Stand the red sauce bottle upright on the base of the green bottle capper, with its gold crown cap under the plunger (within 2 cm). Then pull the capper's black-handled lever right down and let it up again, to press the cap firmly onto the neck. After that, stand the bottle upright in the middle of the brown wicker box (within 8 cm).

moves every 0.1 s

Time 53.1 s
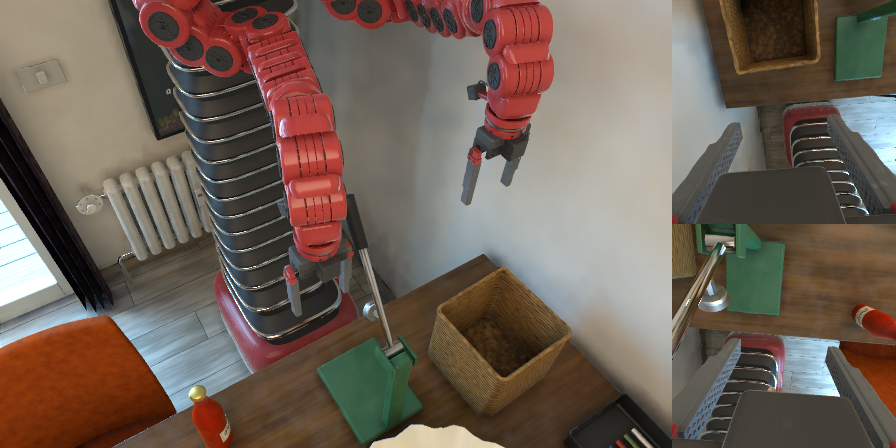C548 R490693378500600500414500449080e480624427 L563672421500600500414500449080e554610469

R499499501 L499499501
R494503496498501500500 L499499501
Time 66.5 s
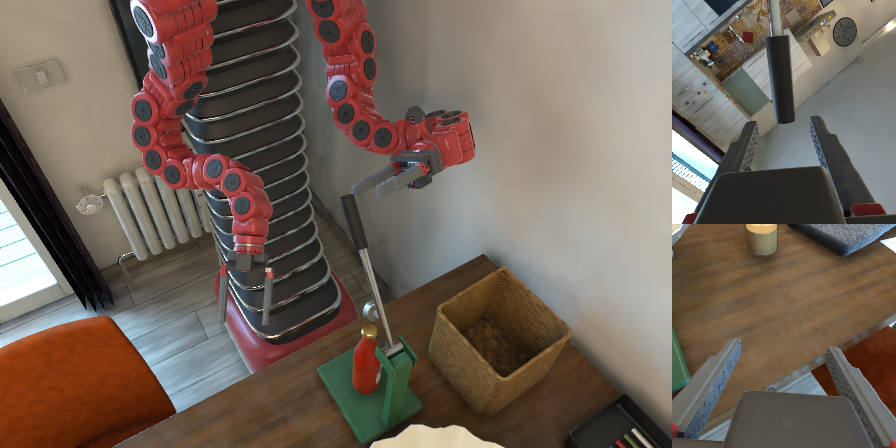C548 R448747399494557418400500508080e409713480 L508659407428487432564449442048e527694483

L465492469
L465493471
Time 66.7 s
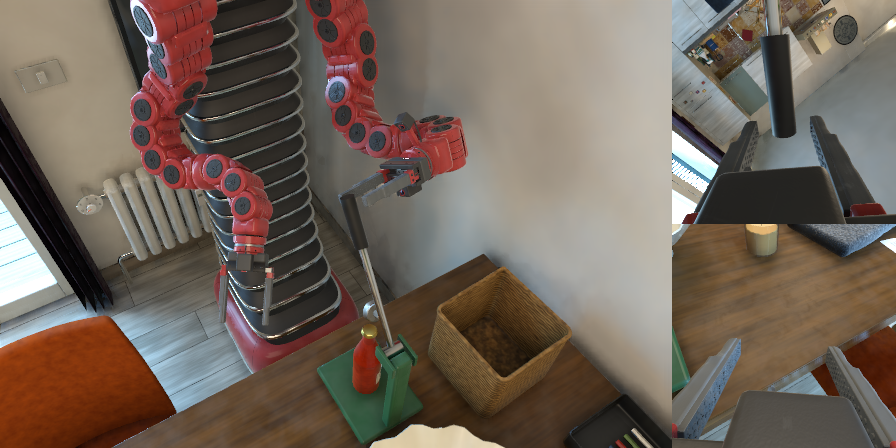C548 R448747399494557418400500508080e408712480 L502658402428486432564449442048e525693480

L471493476
L477495483
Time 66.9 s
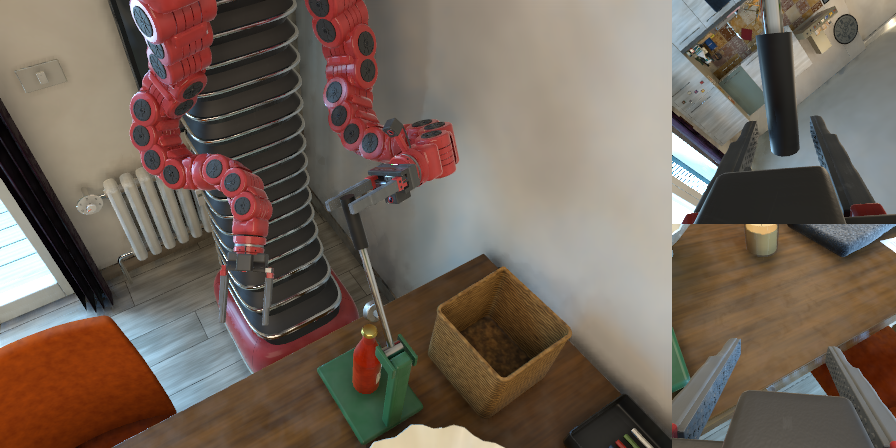C548 R448747399494557418400500508080e408712480 L497657398428486432564449442048e522693478

L487496491
hold
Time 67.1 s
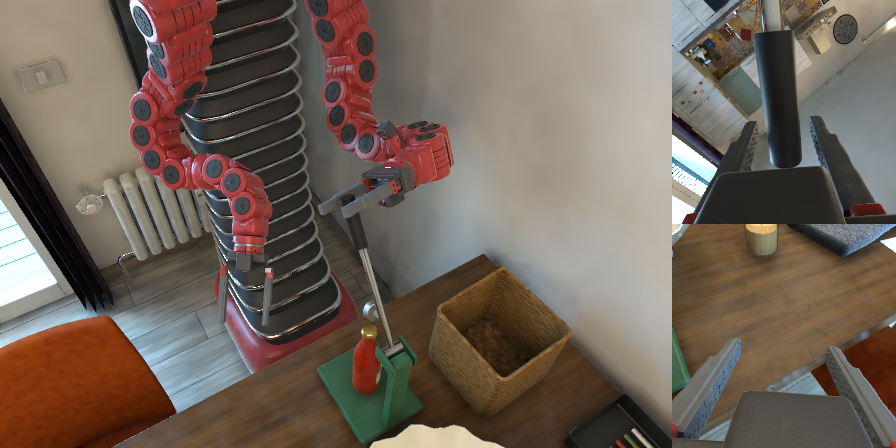C548 R448747399494557418400500508080e408712480 L495657396428486432564449443048e520692476

L498498500
L499499501500500500460
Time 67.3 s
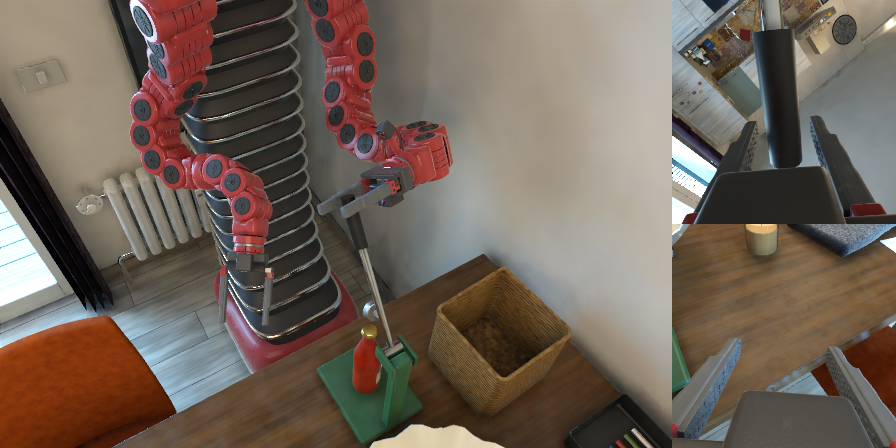C548 R448747399494557418400500508080e408712480 L495657396428486432564449443048e519692476

L500499501500500500460
L500499501500500500460
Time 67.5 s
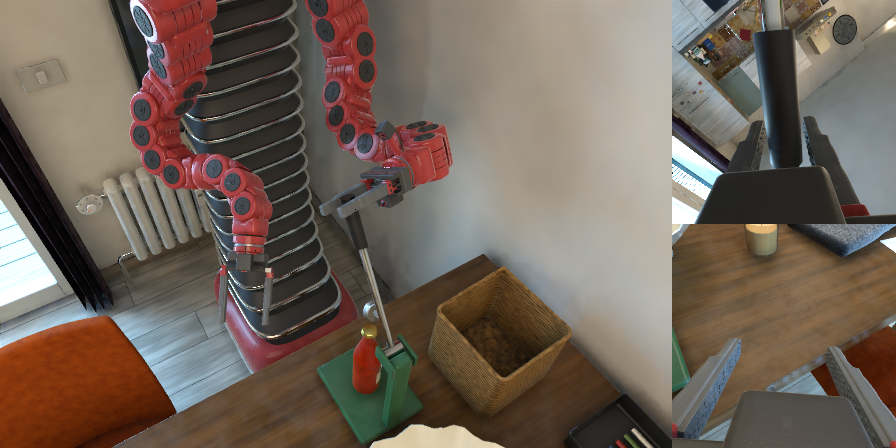C548 R448747399494557418400500508080e408712480 L495657396428486432564449443028e519692476

L500498501500500500465
hold
hold
